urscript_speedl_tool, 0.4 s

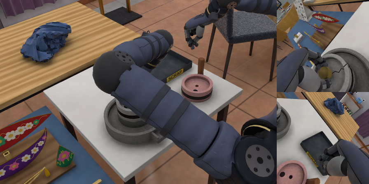R 165 584 943, 0 100 0, -88 0 47, 0, tips 15 57 119, 23 48 124, 5 39 119, -10 43 56, -22 42 51. L -68 649 750, 0 100 0, 95 0 32, 29, tips 16 -24 124, 25 -68 126, 6 -68 126, -11 -43 56, -22 -42 51. Camera 785, -5 65 76, 100 8 0

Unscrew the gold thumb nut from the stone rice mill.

speedl(in_tool([0.000, 0.000, 0.000, 0.00, 0.00, 0.00]), a=5) # right
rq_move(255) # right
set_thumb([0.000, 0.000, 0.000]) # right
set_index([0.000, 0.000, 0.000]) # right
set_middle([0.000, 0.000, 0.000]) # right
set_ring([0.000, 0.000, 0.000]) # right
set_little([0.000, 0.000, 0.000]) # right
speedl(in_tool([0.001, 0.000, -0.002, 0.01, -0.01, 1.69]), a=5) # left
rq_move(112) # left
set_thumb([0.000, 0.027, 0.000]) # left
set_index([-0.002, -0.035, -0.002]) # left
set_middle([0.000, -0.032, -0.002]) # left
set_ring([0.001, 0.006, 0.016]) # left
set_little([0.001, 0.005, 0.012]) # left
